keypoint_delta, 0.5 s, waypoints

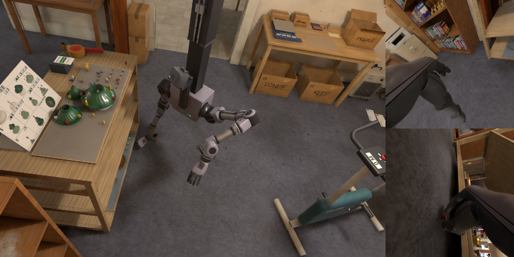R -272 2062 1422, -67 73 10, -33 -18 -93, 10, tips 15 29 125, 22 64 126, 5 44 74, -11 40 66, -27 37 59. L 205 1406 789, 0 100 0, 57 0 82, 96, tips 15 12 123, 26 -105 124, 5 -106 125, -16 -106 122, -40 -102 103. Base. Camera 2083, 10 76 64, 99 -14 0

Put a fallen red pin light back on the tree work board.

R496508500502501504499500495t500500500i500500500m500500500r500500500l500500499 L500500500
